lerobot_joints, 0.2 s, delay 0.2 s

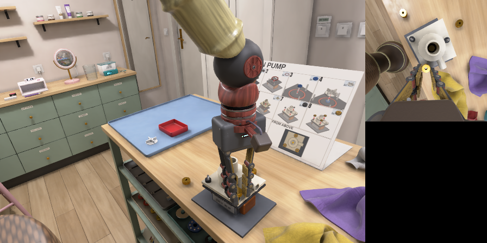R joints 14 10 35 98 1 37 -83, 530 -125 102, 1 1 -100, 93 -38 0, 22. Torso joints 255. Camera 209 -385 466, 54 73 -42, 77 -63 -11
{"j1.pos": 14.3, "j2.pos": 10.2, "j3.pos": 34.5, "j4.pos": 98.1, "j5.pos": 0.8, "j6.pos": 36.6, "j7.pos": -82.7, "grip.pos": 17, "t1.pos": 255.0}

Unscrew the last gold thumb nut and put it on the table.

{"j1.pos": 14.0, "j2.pos": 10.9, "j3.pos": 34.4, "j4.pos": 97.2, "j5.pos": 0.3, "j6.pos": 36.7, "j7.pos": -130.8, "grip.pos": 24, "t1.pos": 255.0}
